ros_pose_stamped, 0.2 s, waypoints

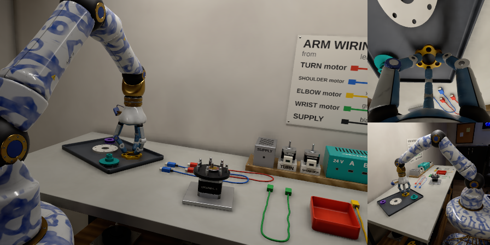R 555 -159 31, -1 0 -100, 30 -95 0, 33, tips 0 -24 147, 21 13 147, -21 12 146. Base. Camera -427 -305 346, 98 -2 -21, -1 -100 6
pose: {position: {x: 0.5547, y: -0.1589, z: 0.0312}, orientation: {x: 0.988, y: 0.152, z: -0.003, w: 0.000}}
gripper: {position: 0.0326}
thumb: {thumb_x: 0.0000, thumb_y: -0.0244, thumb_z: 0.1466}
index: {index_x: 0.0207, index_y: 0.0125, index_z: 0.1470}
middle: {middle_x: -0.0212, middle_y: 0.0121, middle_z: 0.1464}
base: {forward: 0.0000, left: 0.0000, turn_left: 0.000}

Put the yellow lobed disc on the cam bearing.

pose: {position: {x: 0.5548, y: -0.1593, z: 0.0258}, orientation: {x: 0.988, y: 0.152, z: -0.003, w: 0.001}}
gripper: {position: 0.0325}
thumb: {thumb_x: 0.0000, thumb_y: -0.0240, thumb_z: 0.1467}
index: {index_x: 0.0207, index_y: 0.0121, index_z: 0.1470}
middle: {middle_x: -0.0207, middle_y: 0.0121, middle_z: 0.1464}
